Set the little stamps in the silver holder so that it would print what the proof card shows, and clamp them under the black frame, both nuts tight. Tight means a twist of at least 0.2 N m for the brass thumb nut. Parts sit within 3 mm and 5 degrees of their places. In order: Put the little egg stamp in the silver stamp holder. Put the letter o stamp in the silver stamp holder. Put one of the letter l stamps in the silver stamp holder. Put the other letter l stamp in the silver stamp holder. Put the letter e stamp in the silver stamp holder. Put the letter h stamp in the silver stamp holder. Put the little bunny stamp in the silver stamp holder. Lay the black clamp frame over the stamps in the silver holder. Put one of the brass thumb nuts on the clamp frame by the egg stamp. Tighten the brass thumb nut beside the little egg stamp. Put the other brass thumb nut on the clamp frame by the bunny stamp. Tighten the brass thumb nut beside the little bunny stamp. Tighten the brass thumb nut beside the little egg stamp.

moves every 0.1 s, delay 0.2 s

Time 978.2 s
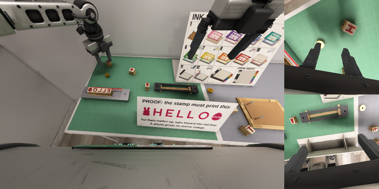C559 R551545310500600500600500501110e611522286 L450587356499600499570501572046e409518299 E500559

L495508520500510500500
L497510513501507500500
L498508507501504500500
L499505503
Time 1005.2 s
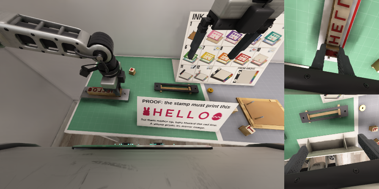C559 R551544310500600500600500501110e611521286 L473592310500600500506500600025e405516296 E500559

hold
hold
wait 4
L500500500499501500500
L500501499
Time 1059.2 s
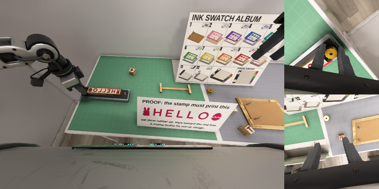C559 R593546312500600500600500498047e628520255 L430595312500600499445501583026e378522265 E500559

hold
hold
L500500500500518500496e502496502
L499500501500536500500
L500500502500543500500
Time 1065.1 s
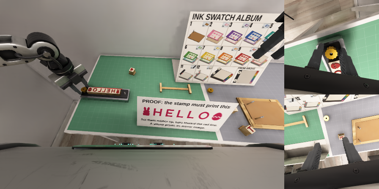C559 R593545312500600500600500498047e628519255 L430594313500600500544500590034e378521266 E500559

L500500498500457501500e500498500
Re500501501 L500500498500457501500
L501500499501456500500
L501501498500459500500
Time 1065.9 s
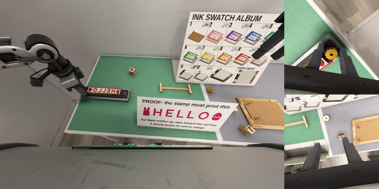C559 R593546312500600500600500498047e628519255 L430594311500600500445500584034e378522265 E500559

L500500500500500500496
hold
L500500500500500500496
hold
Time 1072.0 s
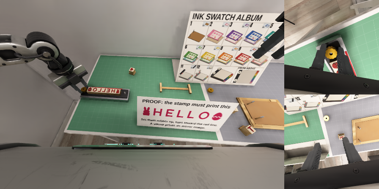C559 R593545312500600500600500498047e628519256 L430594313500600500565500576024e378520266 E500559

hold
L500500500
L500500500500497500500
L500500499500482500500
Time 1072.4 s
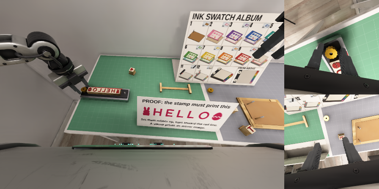C559 R593545312500600500600500498047e628519256 L430594313500600499565501576034e378520266 E500559

L499500499501465500500
L499500499501458500500
L499500499500457500500
L500500498500457500500e499498498
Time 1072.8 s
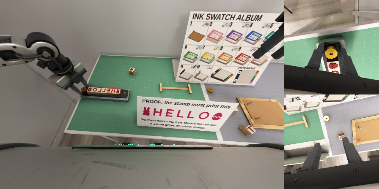C559 R593545312500600500600500498047e628519256 L430594313500600500529500596034e378521266 E500559

L500500498500456500500
L501500498500457500500
L501501498500460500500
L500500499500474500500
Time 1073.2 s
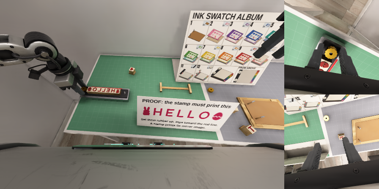C559 R593545312500600500600500498047e628519256 L430593312500600500465500594034e378520265 E500559

hold
hold
hold
L500500500500500500496
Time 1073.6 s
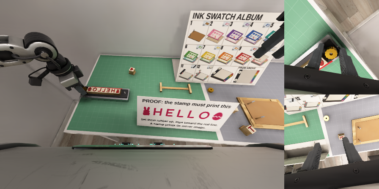C559 R593545312500600500600500498047e628519256 L430593311500600500445500583034e378521265 E500559

hold
L500500500500500500496
L500500500500500500496
L500500500500500500496
L500500500500500500496
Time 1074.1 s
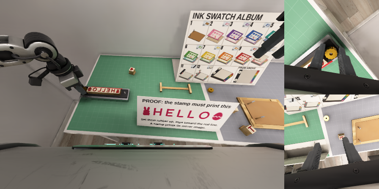C559 R593545312500600500600500498047e628519256 L430593311500600500445500583026e378521265 E500559

hold
L500500500500500500496
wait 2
L500500501500518500500
L500500501500536500500e501497502
L500500502500543500500
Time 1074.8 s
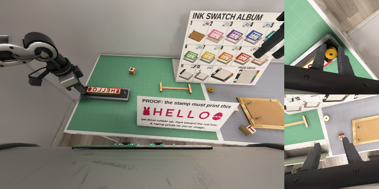C559 R593545312500600500600500498047e628519256 L430593312500600500453500588025e378521265 E500559

L500500501500544500500
L501500501500544500500
L501500501500543500500
L501500501500543500500
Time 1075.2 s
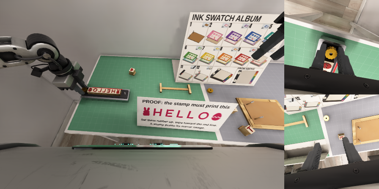C559 R593546312500600500600500498047e628519255 L430595313499600500516500599025e378521266 E500559

L502500501500541499500e501497501
L501500500499526499500
hold
L501500499500501500500
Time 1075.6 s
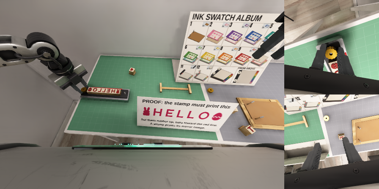C559 R593545312500600500600500498047e628520256 L430594313500600500564500577025e378520266 E500559

hold
hold
L500500499500500500515
L500500499500500500509
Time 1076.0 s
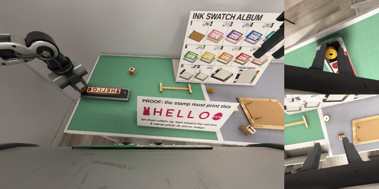C559 R593545312500600500600500498047e628519256 L430594313500600500565500576025e378520266 E500559

L500500500
hold
L500500500500497500500
L500500499500482500500
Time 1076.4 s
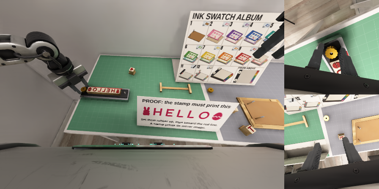C559 R593545312500600500600500498047e628519256 L430594313500600500565500576034e378520266 E500559

L500500499500466500500
L499500498500458500500
L499500498500457500500
L499500498500457500500e499498498
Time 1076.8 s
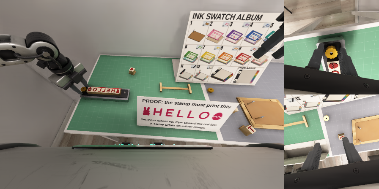C559 R593545312500600500600500498047e628519256 L430594312500600500529500596034e378521266 E500559

L500500499500456500500
L501500499500456500500
L501500499500460500500
L500500499500475500500
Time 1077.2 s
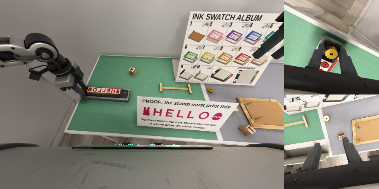C559 R593545312500600500600500498047e628519256 L430594312500600500465500594034e378521265 E500559

hold
hold
L500500500500500500500
L500500500500500500496
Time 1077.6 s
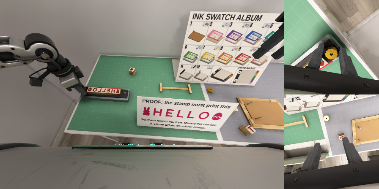C559 R593545312500600500600500498047e628519256 L430594311500600500445500584034e378521265 E500559

hold
L500500500500500500496
hold
L500500500500500500496
hold
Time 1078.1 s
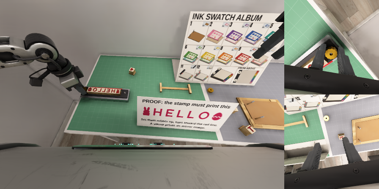C559 R593545312500600500600500498047e628519256 L430594311500600500445500584026e378521265 E500559

L500500500500500500496
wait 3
L500500501500518500500
L499500501500536500500
L500500502500543500500e502497503
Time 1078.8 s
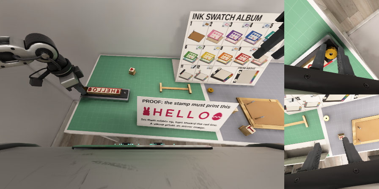C559 R593545312500600500600500498047e628519256 L430594312500600500454500589025e378521265 E500559

L500500502500543500500
L501500502500543500500
L501500502500543500500
L501500501500544500500
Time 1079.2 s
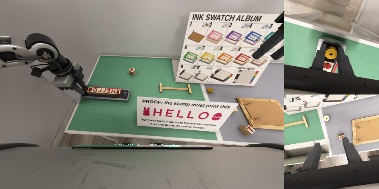C559 R593546312500600500600500498047e628519255 L430594313500600500516500599025e378521266 E500559

L501500501500541500500
L501500501500526500500e502497503
hold
hold
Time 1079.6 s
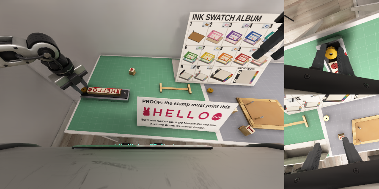C559 R593545312500600500600500498047e628519255 L430594313500600500564500576025e378521266 E500559

hold
L500500500500500500514
L500500500500500500509
hold
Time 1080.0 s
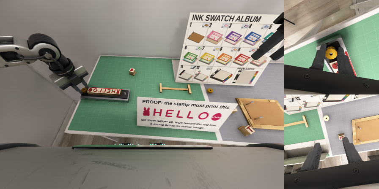C559 R593546312500600500600500498047e628519255 L430595313500600500565500576029e378521266 E500559

hold
L500500499499497500500
L499500499500482500500
L499500499500466500500
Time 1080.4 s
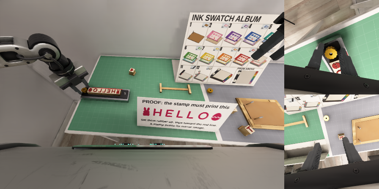C559 R593546312500600500600500498047e628519255 L430595313500600500564500577034e378521266 E500559

L499501498500458500500
L500500498500456500500
L500500498500456500500e500499499
L500500498500457500500
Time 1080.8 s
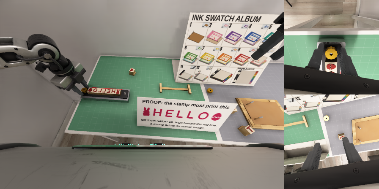C559 R593546312500600500600500498047e628519255 L430595312500600500513500599034e378522265 E500559

L501500498500457500500
L501500498500460500500
L500500499500475500500
L500500500500491500500
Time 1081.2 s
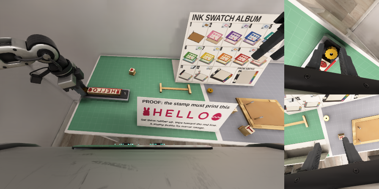C559 R593546312500600500600500498047e628519255 L430595311500600500452500588034e378522265 E500559

L500500500
L500500500500500500500
L500500500500500500496
hold
L500500500500500500496
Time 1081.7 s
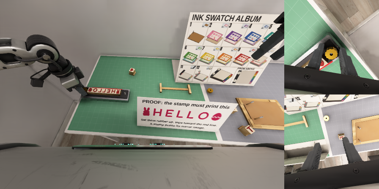C559 R593546312500600500600500498047e628519255 L430595311500600499445500584034e378522265 E500559

hold
L500500500500500500496
hold
L500500500500500500496
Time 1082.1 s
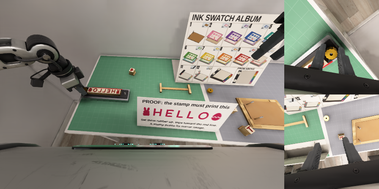C559 R593546312500600500600500498047e628519255 L430595311500600500445500583025e378522265 E500559

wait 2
L500500501500518500500
L500500501500536500500e500497500
L500500502500543500500
L500500501500543500500
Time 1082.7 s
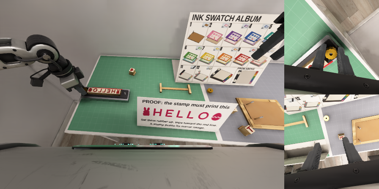C559 R593546312500600500600500498047e628520255 L430595312500600500461500592025e378522265 E500559

L501500501500544500500
L501500501500544500500
L501500501500543500500e502497503
L502500501500540500500
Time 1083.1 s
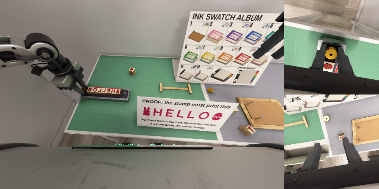C559 R593545312500600500600500498047e628519255 L430594312499600500524500597025e378521266 E500559

L502500500500526500500
hold
hold
hold
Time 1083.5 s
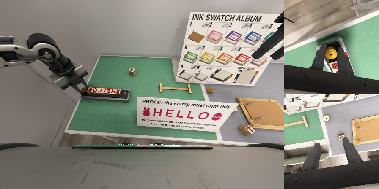C559 R593546312500600500600500498047e628519255 L430595313499600500565500576024e378521266 E500559

L500500500499500499514
L500500500499500499510
hold
hold
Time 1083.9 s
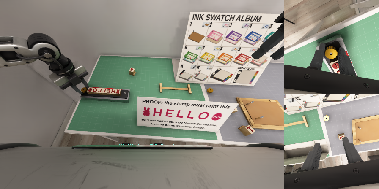C559 R594546312500600500600500498047e628519255 L430595313500600500566500575035e378521266 E500559

L499500499500492500500
L499500499500478501500
L499500499500468501500
L499500499500466500500
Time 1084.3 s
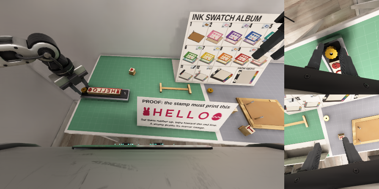C559 R593546312500600500600500498047e628519255 L430595313500600500554501584034e378521266 E500559

L499500499501466500500
L500500499500465500500e499498498
L500500498500465500500
L500499499500466500500
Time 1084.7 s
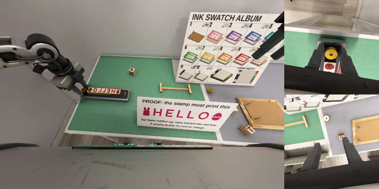C559 R593546312500600500600500498047e628520256 L429595312500600500505500600034e378521265 E500559

L500499498500466500500
L500500499500465500500
L500500499500473500500
L500500500500487500500
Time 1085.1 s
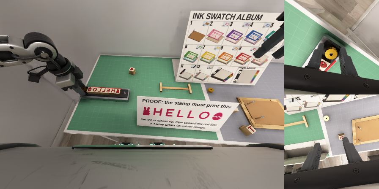C559 R593545312500600500600500498047e628519256 L429594311500600500455500589034e377521265 E500559

hold
hold
L500500500500500500496
hold
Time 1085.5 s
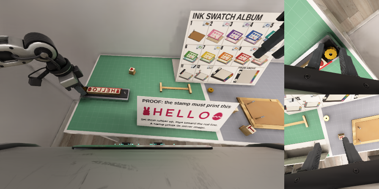C559 R593545312500600500600500498047e628519256 L429594311500600500445500583034e377521265 E500559

L500500500500500500496
hold
L500500500500500500496
hold
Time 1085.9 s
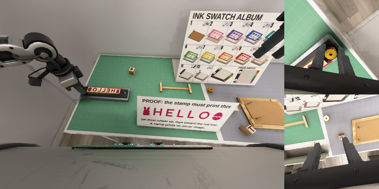C559 R593545312500600500600500498047e628519256 L429593311500600500445500583026e377521265 E500559

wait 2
L500500501500512500496
L499500501500524500500e502496503
L499500501500529500500
L500501501500529500500
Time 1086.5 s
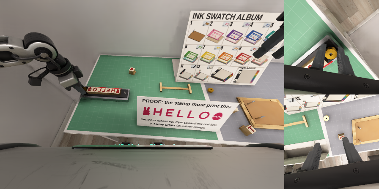C559 R593545312500600500600500498047e628518255 L429593311500600499455501589025e377521265 E500559

L500500501500529500500
L500500501500529500500
L500501500500529500500
L500501500500529500500
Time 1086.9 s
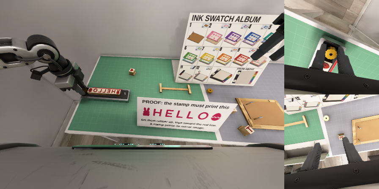C558 R593547312500600500600500498047e628519255 L429595312500600500497500600025e378522265 E500559

L501501500500529500500
L501501500500529500500
L501501500500529500500
L501501500499527500500e501496502
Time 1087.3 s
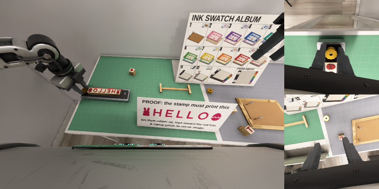C559 R593546312500600500600500498047e628519255 L429595313500600500539500592025e378522265 E500559

L501500499499517500500
hold
hold
hold
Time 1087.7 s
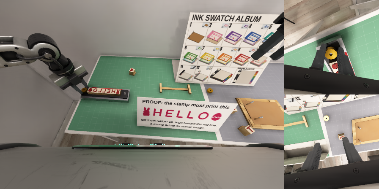C559 R593546312500600500600500498047e628519255 L430595313500600500565500576025e378521266 E500559

L500500498500500500514
L500500498500500500509
hold
hold
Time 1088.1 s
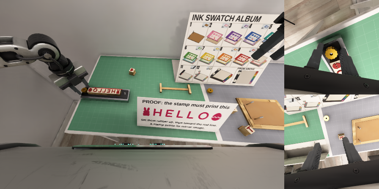C559 R593546312500600500600500498047e628519255 L430595313500600500566500575039e378521266 E500559

L500501500499492500500
L499501500500478500500
L499500499500468500500
L499500499500465500500
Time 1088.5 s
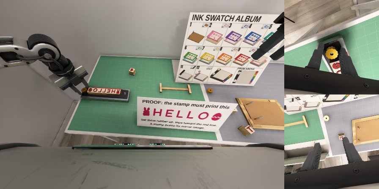C559 R593546312500600500600500498047e628519255 L430595313500600500554500584034e378521266 E500559

L500500499500465500500
L500500499500466500500
L500500498500466500500e500498499
L500500498500465500500
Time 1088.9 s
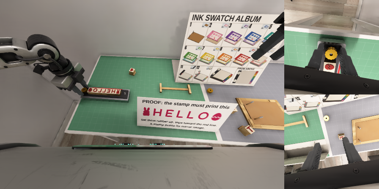C559 R593546312500600500600500498047e628519255 L429595312500600499505501600034e378522265 E500559

L501500499500465500500
L501500499500466500500
L501499499500474500500
L500499500500487500500
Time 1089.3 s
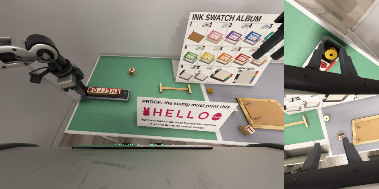C559 R593546312500600500600500498047e628519255 L429595312500600499455501589034e378522265 E500559

L500500500
hold
L500501500500500500496
hold
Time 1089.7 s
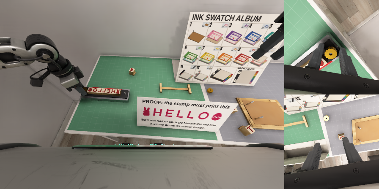C559 R593546312500600500600500498047e628519255 L430595311500600499445501584034e378522265 E500559

L500500500500500500496
hold
L500500500500500500496
L500500500
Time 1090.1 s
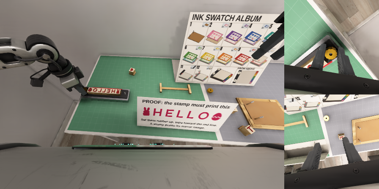C559 R593546312500600500600500498047e628519255 L430595311500600499445501583026e378522265 E500559

L500500500500500500496
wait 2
L499500500500512500500
L499500501500524500500
L499500501500529500500
L500500501500529500500e500497500
